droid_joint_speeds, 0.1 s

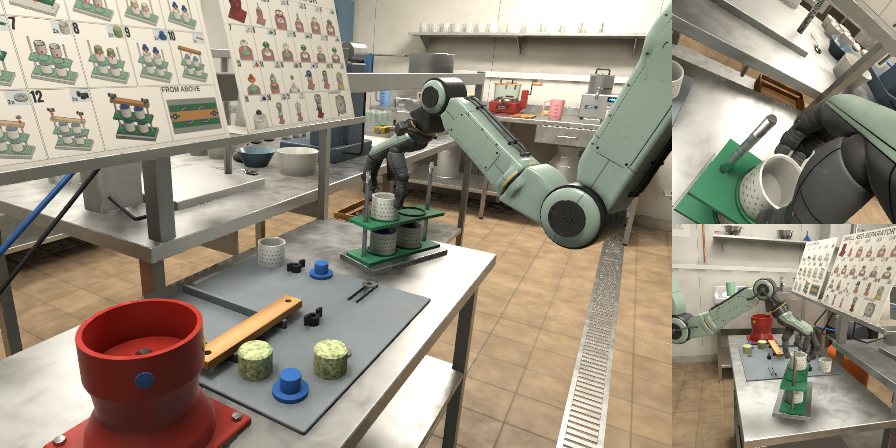R joints 41 13 110 -1 -87 0, 513 -356 156, 0 -1 -100, 75 -67 0, 59, tips 19 16 149, 31 94 150, 8 93 150, -14 52 67. Torso joints 680. Base. Camera 424 715 442, 17 -93 -31, -98 -19 4

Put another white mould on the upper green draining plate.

[-0.05, 0.16, 0.20, -0.03, -0.36, 0.04, 0.43, 0.000, 0.053, 0.000, 0.000, -0.040, 0.000, 0.000, -0.040, 0.000, 0.010, -0.010, 0.030, 0.000, 0.000, 0.000, 0.00]
